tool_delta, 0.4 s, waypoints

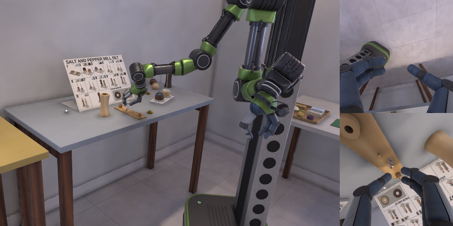R -185 543 1583, -48 81 32, -84 -32 -44, 20, tips 0 -19 146, 12 18 147, -12 17 146. L 310 373 850, 0 100 0, -87 0 -48, 42, tips 0 30 129, 12 -29 131, -12 -29 131. Base. Camera 605, 3 35 94, 100 -9 0

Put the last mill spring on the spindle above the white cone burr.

R516491524500501501500t500500500i500501500m500500500 L500499500500500500501t500500500i500500500m500500500 B500500500
